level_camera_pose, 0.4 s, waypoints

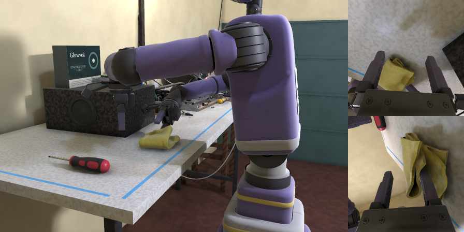R -44 245 922, -33 45 -83, 17 89 42, 42. L -157 225 892, 0 100 0, -20 0 98, 64. Camera 298, 0 22 98, 100 0 0
R489561480467545417517589542042 L461556473500600500480500598064

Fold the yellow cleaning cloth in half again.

R494561492467546417517589542042
